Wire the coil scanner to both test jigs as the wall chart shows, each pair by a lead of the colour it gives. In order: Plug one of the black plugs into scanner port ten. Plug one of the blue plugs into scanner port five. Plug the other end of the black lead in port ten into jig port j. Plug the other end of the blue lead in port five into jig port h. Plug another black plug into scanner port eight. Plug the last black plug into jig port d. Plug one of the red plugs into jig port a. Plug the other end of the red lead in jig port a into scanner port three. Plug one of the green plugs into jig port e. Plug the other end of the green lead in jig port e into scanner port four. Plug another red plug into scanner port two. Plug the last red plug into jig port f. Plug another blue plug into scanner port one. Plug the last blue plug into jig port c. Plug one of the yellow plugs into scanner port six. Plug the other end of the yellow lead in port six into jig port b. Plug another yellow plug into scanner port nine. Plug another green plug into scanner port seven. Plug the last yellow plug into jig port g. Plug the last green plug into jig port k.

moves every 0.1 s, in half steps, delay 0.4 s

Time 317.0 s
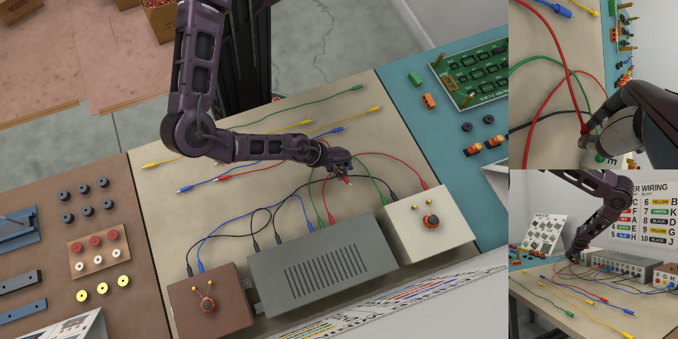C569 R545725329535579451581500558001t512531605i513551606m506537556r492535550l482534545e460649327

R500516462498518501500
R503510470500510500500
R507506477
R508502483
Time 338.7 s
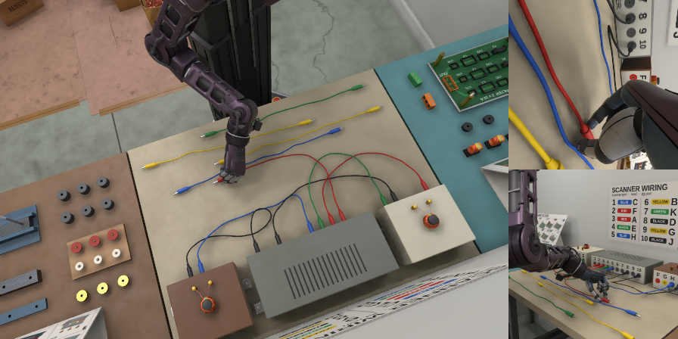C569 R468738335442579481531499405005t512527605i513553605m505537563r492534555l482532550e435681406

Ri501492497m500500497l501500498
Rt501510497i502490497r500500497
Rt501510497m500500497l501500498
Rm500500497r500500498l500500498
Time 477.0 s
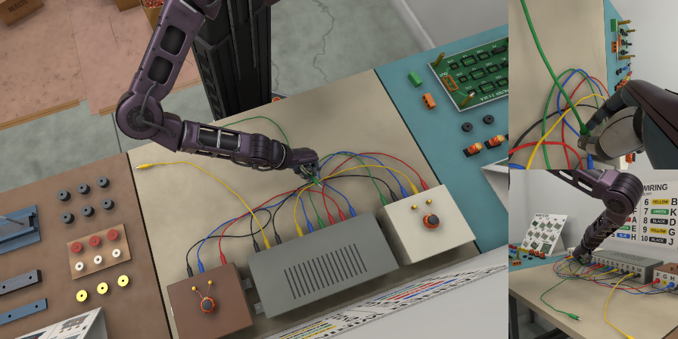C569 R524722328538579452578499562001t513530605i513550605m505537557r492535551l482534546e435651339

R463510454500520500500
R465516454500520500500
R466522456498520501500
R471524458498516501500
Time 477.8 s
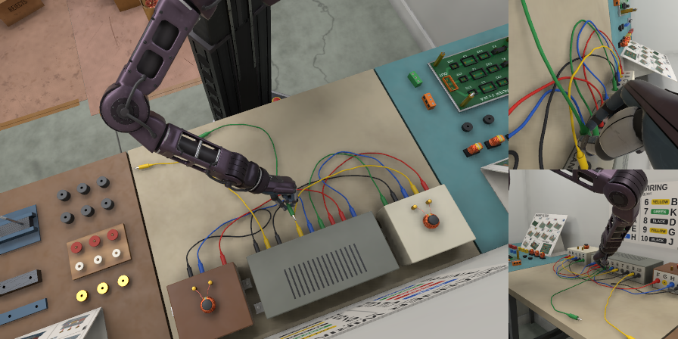C569 R509725309524579444592499539001t513530605i513550605m505537557r492535551l482534546e430647341

R503504483
hold
hold
hold
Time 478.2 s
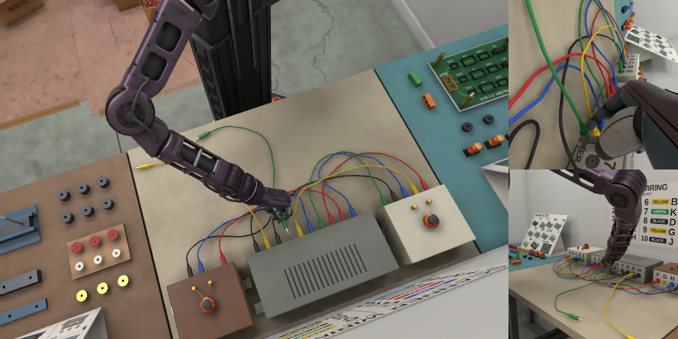C569 R506729302521579443595499532001t513530605i513550605m505537557r492535551l482534546e433647339

hold
hold
R503500501
R504502500
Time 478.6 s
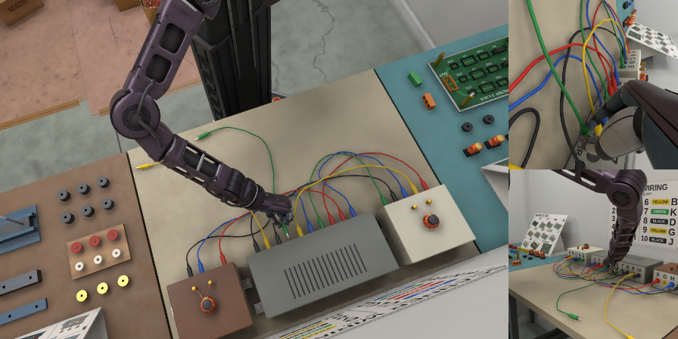C569 R506730300520579442595499532001t513530605i513550605m505537557r492535551l482534546e435647337

R506502499500498500500
R508502498
R508502498500498500500
R506502499
R504500498
R503498496
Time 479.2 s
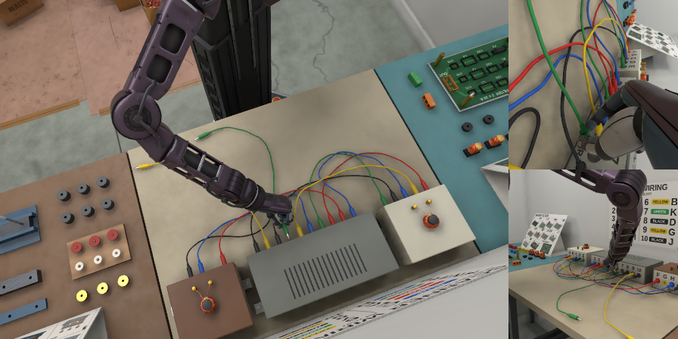C569 R506730300520579442595499532001t513530605i513550605m505537557r492535551l482534546e435647336

R503498496
R503498496
R504498498
R504500498
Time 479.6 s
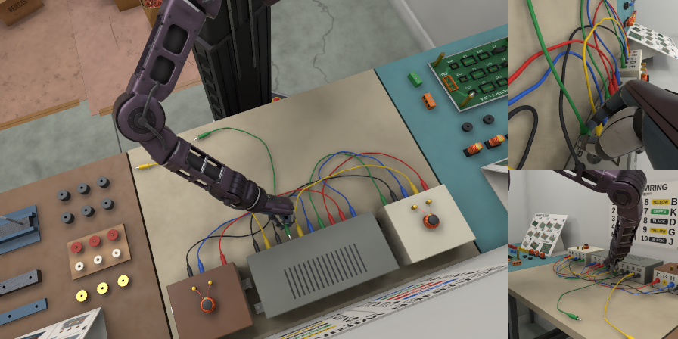C569 R508731299521579443594499533001t513530605i513550605m505537557r492535551l482534546e437646335

R505500496
hold
R503498496
R505498496
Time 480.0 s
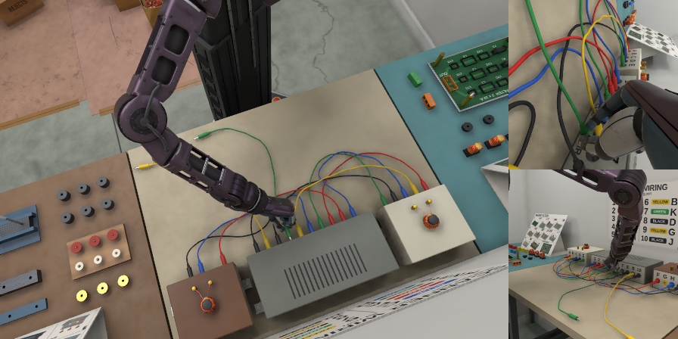C569 R508731298521579443594499533001t513530605i513550605m505537557r492535551l482534546e438646334

hold
R502500504t499505498i501495498
hold
hold
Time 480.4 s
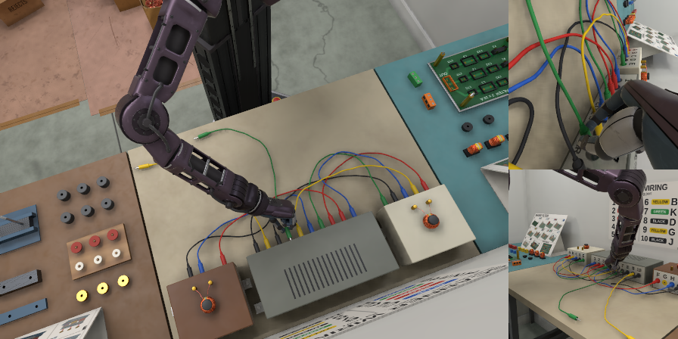C569 R508731297521579443594499533001t513530605i513550605m505537557r492535551l482534546e439645333

hold
hold
hold
Rt500503499i501497499r500500499
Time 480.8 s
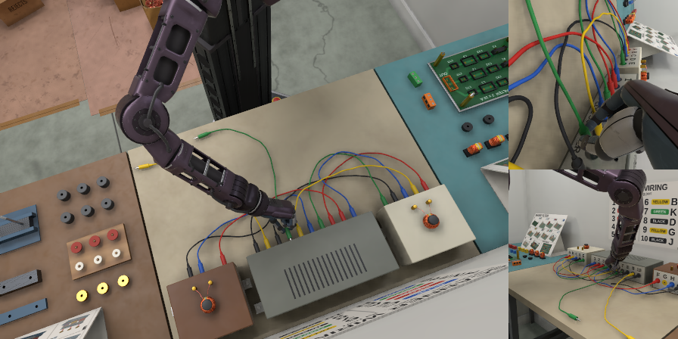C569 R508731296521579442594499533001t512530604i513550605m505537557r492535551l482534546e439645333

Rt500501500i500499500r500500499
Rt500498500i500502500r500500501
R499500507r500500501
R498500510
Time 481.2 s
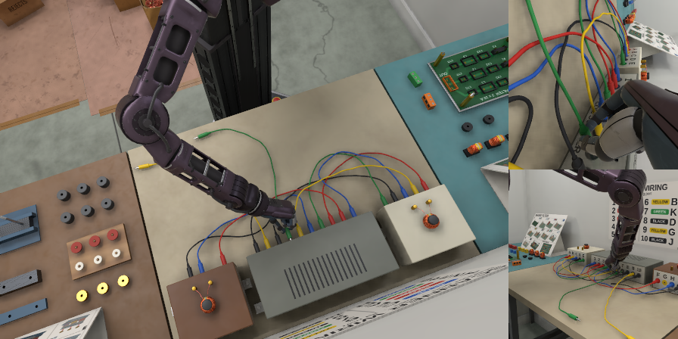C569 R508731296521579442594499533001t512530604i513550605m505537557r492535551l482534546e439645333

R497502512
R499502512499502503500t500499500m500500501
R500502513m500500502r500500501l500500501
R499502512t500498500m500499503r500500502l501499502
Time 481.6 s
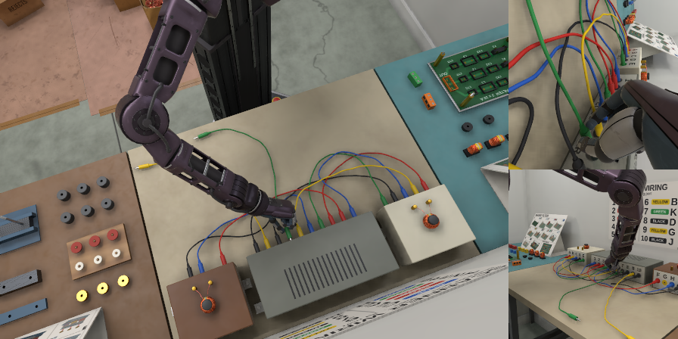C569 R508731297521579443594499533004t512528604i513552605m505537557r492535551l482534546e439645333

Ri499500500m500499503l501499502
Rm500499503r500500502l501499502
Rm500500502
Rr500500501l500500502
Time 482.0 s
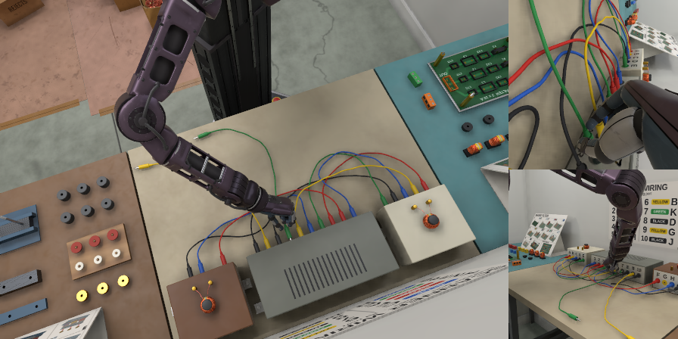C569 R508731299520579442595500532004t512527604i513552605m505537558r492535552l482534546e437647335

Rt500502500i500499500m500501501r500499502
Rt500504500i500496500
hold
Rt500504500i500496500
Rt500504500i500496500
Ri500496500
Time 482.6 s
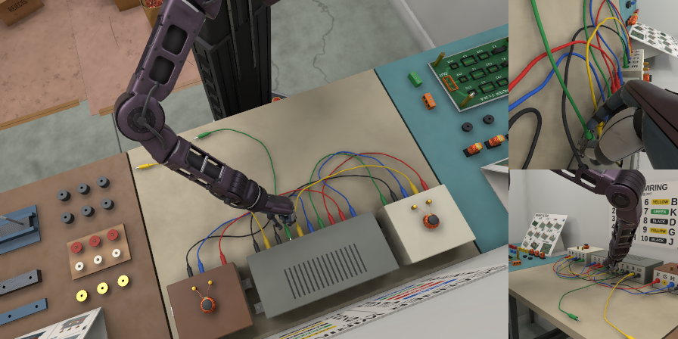C569 R507732299520579442595500532005t512527604i513552605m506536562r492534555l482533550e436648336

Ri500497500
Rt501503499i501496498r500500499
Rt501508497i501492496m500500498r500500498l500500498
Rt502510496i502490496m500500497
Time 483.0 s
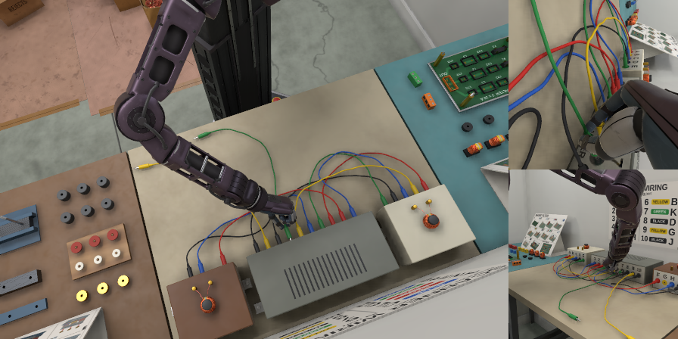C569 R507732299520579442595500532000t512531604i513548606m506537562r492534556l482533550e436648336

Rt501511496i502489496r500500497l501500498
Rt501510497m500500497l501500498
Rm500500497r500500498
Rr500500498l500500498
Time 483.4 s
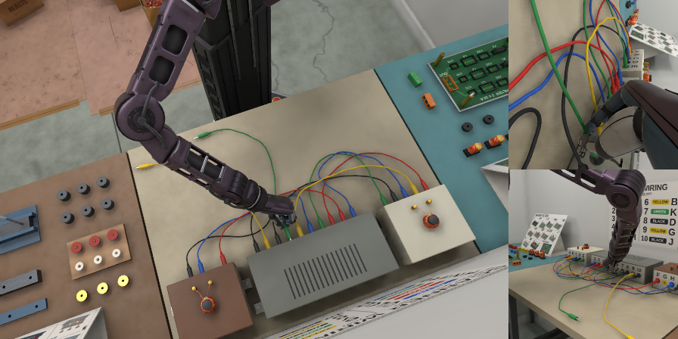C569 R507732299520579442595500532000t512532604i514547605m506537561r492534554l482533549e436648336

hold
R502496499m500500497r500500498l500500498
R502496495
R503494492r500500498l500501498
R505496491m500501498r500501498
R506496490
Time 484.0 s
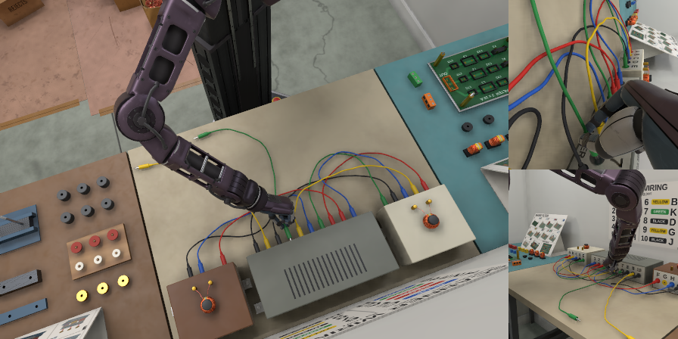C569 R507732299520579442595500532000t513532604i514546605m506537557r492534551l482533546e436648336

R506498490
R506498488
R506498488r499501499l500501499
R507498486
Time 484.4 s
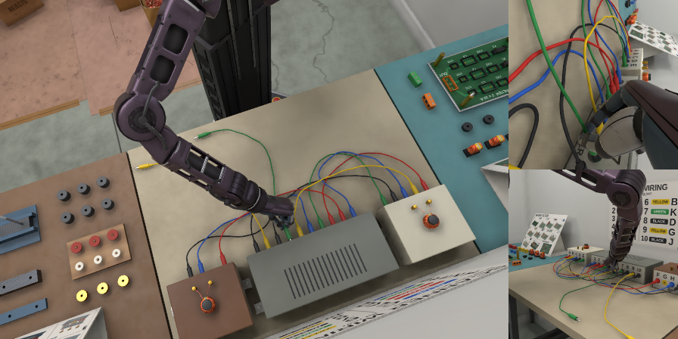C569 R507731298520579442595500532000t513532604i514546605m506537554r492534549l482534544e437646335

R507500486
R508500483
R508498483
hold
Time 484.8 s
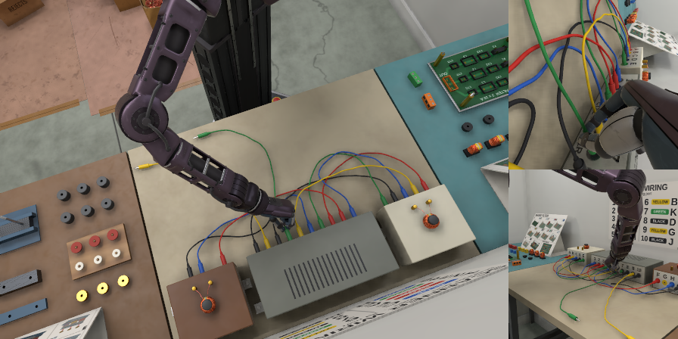C569 R508731297520579442595500533000t514532604i514546605m506538553r492535548l482534544e439646333

R506500488
hold
hold
R503500492
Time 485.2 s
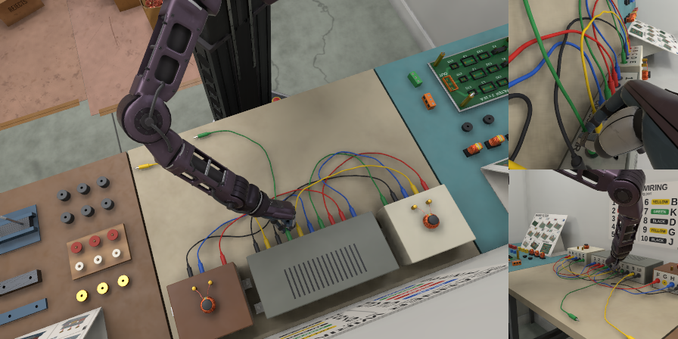C569 R508731296520579443595500533000t515532604i514546605m506538553r491535547l482535543e440645332

R504500494
R503500496
R502500499
R502500499
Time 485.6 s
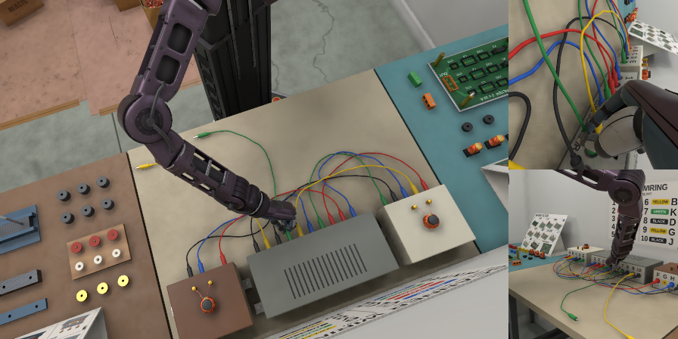C569 R509731296520580443595500533000t515532604i514546605m506538553r491535547l482535543e441645332

R501500502
hold
hold
hold
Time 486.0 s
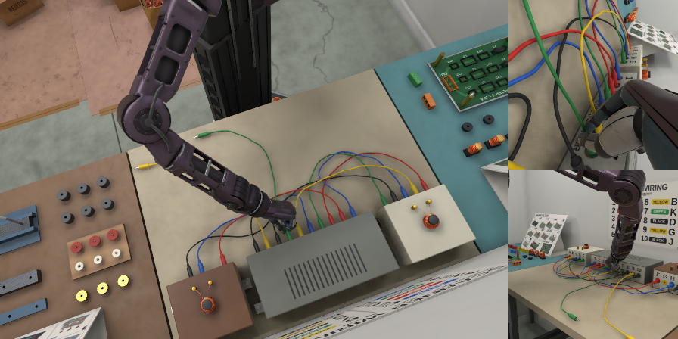C569 R508731296520579442595500532000t515532604i514546605m506538553r491535547l482535543e440645333

hold
R501500502
R500500504
R499500507
hold
R499500507
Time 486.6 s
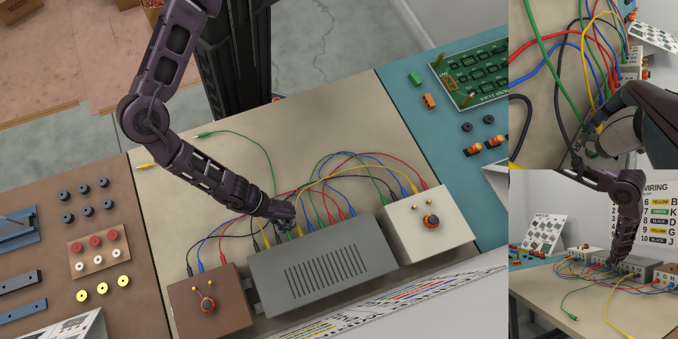C569 R508731296520579442595500532000t514532604i514546605m506538553r491535547l482535543e439645333

hold
hold
hold
hold
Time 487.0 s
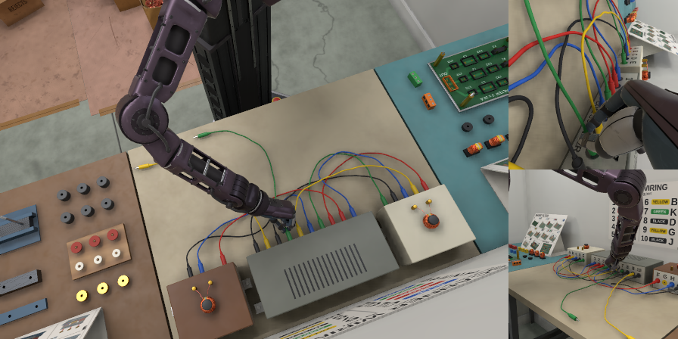C569 R508731296520579442595500532000t513532604i514546605m506538553r491535547l482535543e439646334

Rt501508497i501491497r500501500
Rt500502499i500497499m500499504r500500501l500500501
Rt500495500i499504500m500497505r500499506l501498505
Rt500493500i499507500m500499505r500498507l501498506
R502498504t500493500i499507500
Rt500496500m500500502r500500503l500500503
